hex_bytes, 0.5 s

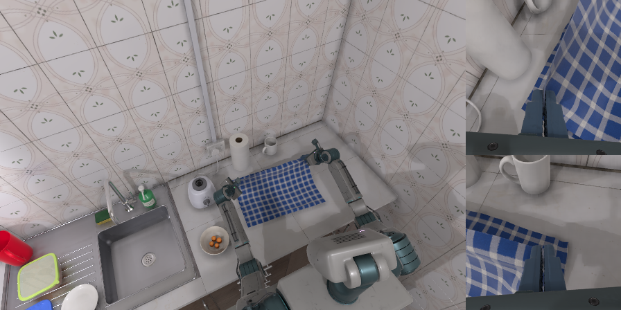R 310 1240 965, -47 70 54, 75 0 66, 2. L -70 1246 812, 33 60 73, 62 45 -64, 2. Camera 2236, -6 77 63, 100 8 0

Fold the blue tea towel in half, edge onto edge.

754879A2A88D71974DFC06B97CB9E08786C87D7FFF
